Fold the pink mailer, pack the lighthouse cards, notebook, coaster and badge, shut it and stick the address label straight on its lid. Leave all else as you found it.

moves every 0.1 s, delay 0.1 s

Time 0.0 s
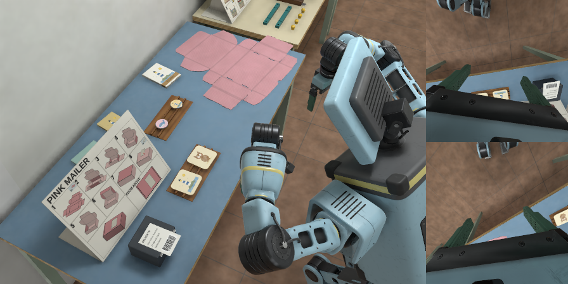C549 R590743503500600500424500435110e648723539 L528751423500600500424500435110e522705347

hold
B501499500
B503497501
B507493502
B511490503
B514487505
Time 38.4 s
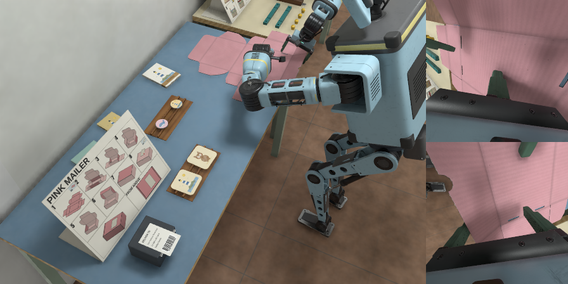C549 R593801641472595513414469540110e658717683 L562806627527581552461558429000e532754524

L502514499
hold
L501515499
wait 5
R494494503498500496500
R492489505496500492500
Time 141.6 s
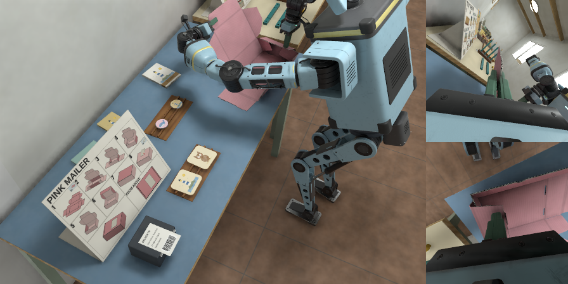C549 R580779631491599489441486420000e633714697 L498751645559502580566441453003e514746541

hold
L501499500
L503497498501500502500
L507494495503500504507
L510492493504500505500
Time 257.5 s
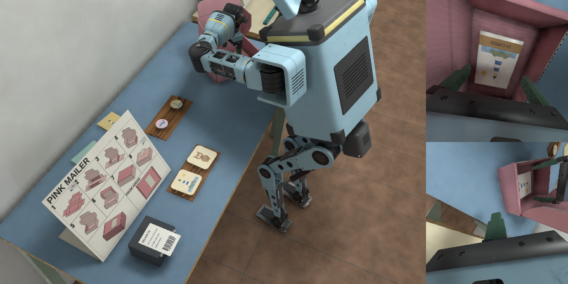C549 R568779666446579470431438462000e674722678 L517788634500600500549500413110e484741565

L505477462e480488477
L496487458500497500500e477486470
L484493461500495500500
L475497464499493499500
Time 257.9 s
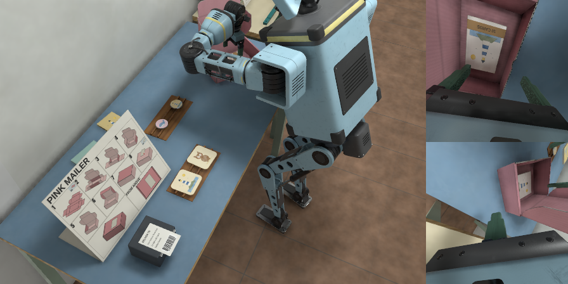C549 R568779666446579470431438462000e674723678 L516779619499600501551501414110e476735556

L470499465499492499500
L466499467500491499500
L465499469501489499500
L463500473501486499500
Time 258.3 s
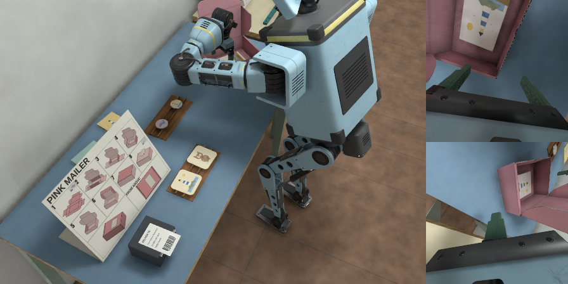C549 R568779666446579470431438462000e674723678 L503779604500600501562501421110e468734538

L461500478501485499500
L460500480501484498500
L461500481501484498500
L463500481502484499500
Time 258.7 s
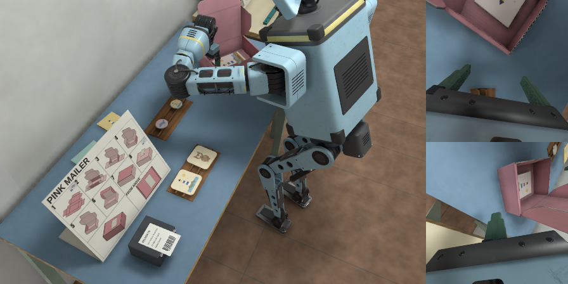C549 R568779666446579470431438462000e674722678 L486779595502600504578500438110e464734521

L465501480502485500500e499495469
L466501480502485500500
L467500481501484500500
L467501481501484500500
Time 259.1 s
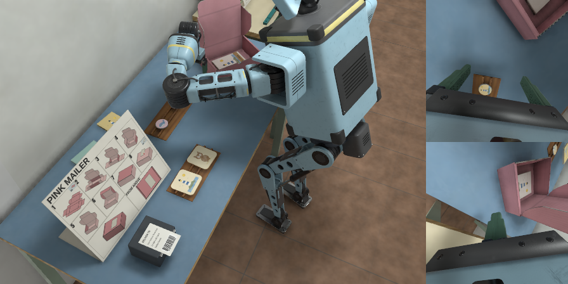C549 R568779666446579471431438462000e674723678 L471779587502600507590501457110e464733508

L465501481502485501500
L466501480502485501500
L467501480501484500500
L468501480501484500500
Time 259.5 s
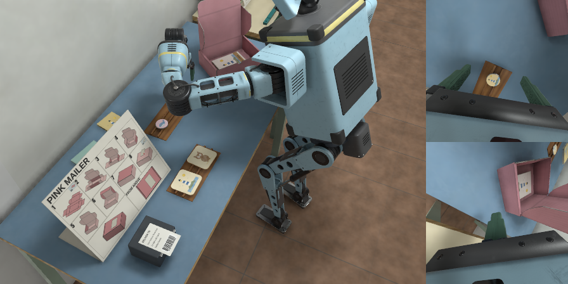C549 R568779666446579471431438462000e674723678 L456779578500600509598502479110e465732498

L469502480502485500500
L469503480502485500500
L469503481502484500500
L469502482502484501500
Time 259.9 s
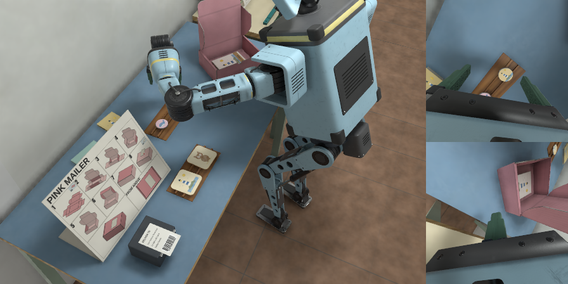C549 R568779666446579471431438462000e674723678 L442780570498599512600502503110e466732491

L470502483501485501500
L470503484501485500500
L471503485502484500500
L472504484502484500500
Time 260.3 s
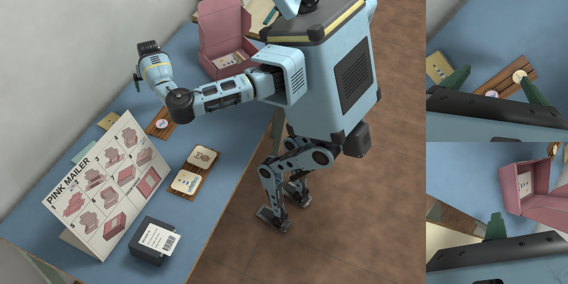C549 R568779666446579471431438462000e674723678 L429781563495599513597501526110e467732488

L472504483501485501500
L473503484501485501500
L475502485502484500500
L476503485502484500500
